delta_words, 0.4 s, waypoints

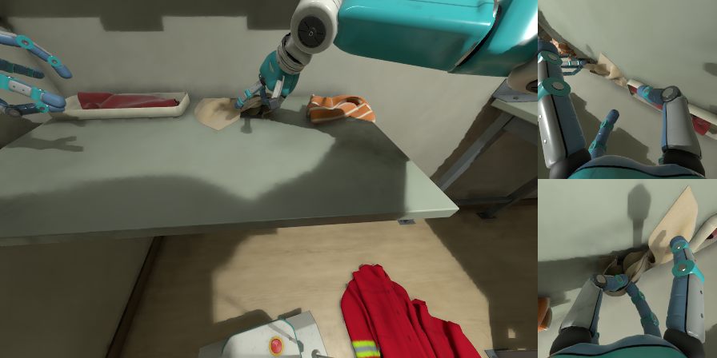R -12 176 470, -40 74 54, -44 -67 60, 0, tips 0 -8 121, 75 0 122, 0 4 119, -76 0 122. L -340 101 306, 51 64 57, -42 77 -48, 40, tips 0 27 123, 96 0 108, 0 -26 123, -96 0 109. Base. Head -15 45. Camera 1002, 0 71 71, 100 0 0

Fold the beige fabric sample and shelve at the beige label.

R up 22 near 5 tipaway 0t500524481i500500500m500472474r500500500 L right 0 close 1t500500500i500500500m500501500r500500500
